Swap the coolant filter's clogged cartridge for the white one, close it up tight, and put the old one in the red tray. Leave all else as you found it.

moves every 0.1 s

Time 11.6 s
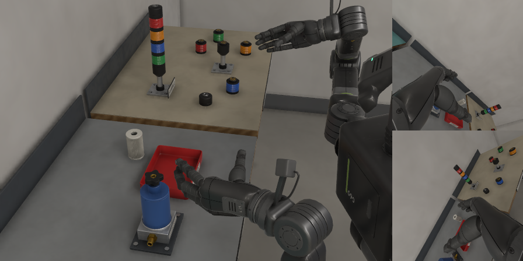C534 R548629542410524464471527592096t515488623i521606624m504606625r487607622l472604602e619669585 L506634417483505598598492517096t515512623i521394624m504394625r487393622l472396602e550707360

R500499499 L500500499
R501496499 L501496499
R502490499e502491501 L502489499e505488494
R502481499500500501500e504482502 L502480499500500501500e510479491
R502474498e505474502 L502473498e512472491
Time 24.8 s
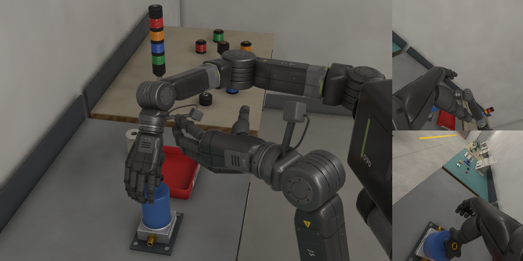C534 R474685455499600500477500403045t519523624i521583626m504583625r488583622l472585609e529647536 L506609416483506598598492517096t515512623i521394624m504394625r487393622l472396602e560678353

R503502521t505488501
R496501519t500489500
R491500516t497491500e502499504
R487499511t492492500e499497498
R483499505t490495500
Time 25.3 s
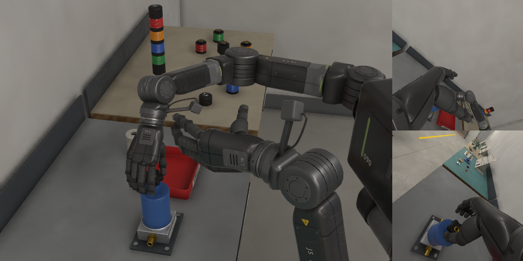C534 R472685464500600500476500403060t526508624i521583626m504583625r488583622l472585609e531647540 L506610417483506598598492517096t515512623i521394624m504394625r487393622l472396602e560678354

R483499497t489499500
R485498490t491504500
R490498484t491508500
R498498479t494511500
R506498478t499512500
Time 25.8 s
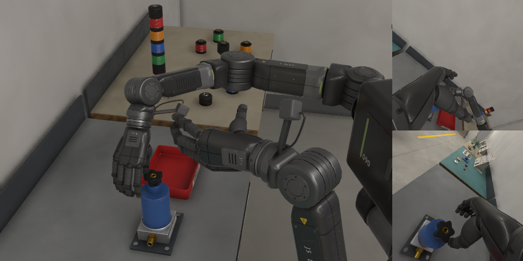C534 R465686460500600501476501403065t508503623i521583626m504583625r488583622l472585609e527647532 L505610418483506598598492517096t515512623i521394624m504394625r487393622l472396602e560678354

R513498482t505513501
R519498487t510512502
R523498493t513509502
R523499501t518501502
R520500511t517493502
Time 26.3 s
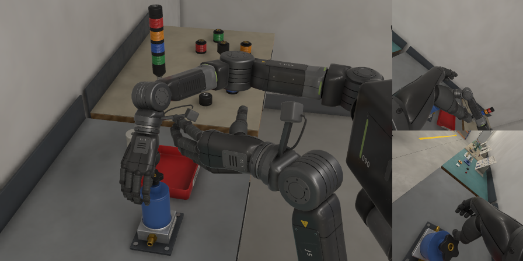C534 R471685454500600500477500403044t507524623i521583626m504583625r488583622l472585609e528647534 L505610417483506598598492517096t515512623i521394624m504394625r487393622l472396602e560678353

R512502518t513488501
R504502522t507486501e506499515
R496501521t501486501
R490500517t498487500
R486500511t493490500
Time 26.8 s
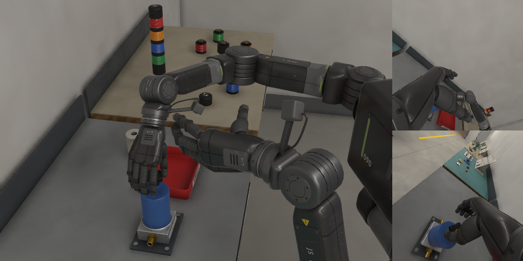C534 R473685463500600500476500403058t527510624i521583626m504583625r488583622l472585609e531647540 L506610417483506598598492517096t515512623i521394624m504394625r487393622l472396602e560678354

R484500504t491494500
R484499497t490499500
R486499490t492503500
R491498485t492508500
R497498480t494511500
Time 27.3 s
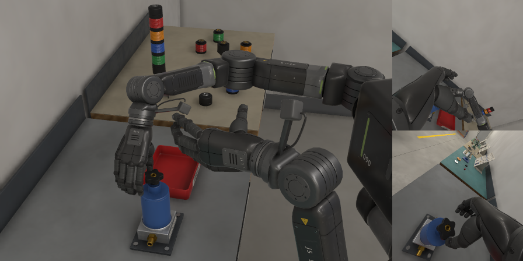C534 R466685462500600501476501403068t514500624i521583626m504583625r488583622l472585609e528647534 L505610418483506598598492517096t515512623i521394624m504394625r487393622l472396602e560678354

R505498479t498513500
R513498481t504514500
R519498485t510513501
R523498492t513511502
R524499501t519503502e505498515
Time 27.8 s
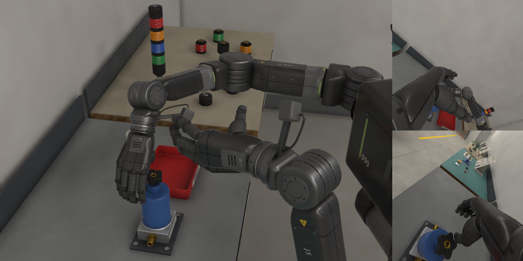C534 R469684454500600500477500403046t503522622i521583626m504583625r488583622l472585609e527647532 L505610417483506598598492517096t515512623i521394624m504394625r487393622l472396602e560678354

R520501512t517495502
R512501518t513489502
R504502521t507486502
R496501520t502485501
R490501517t498486501
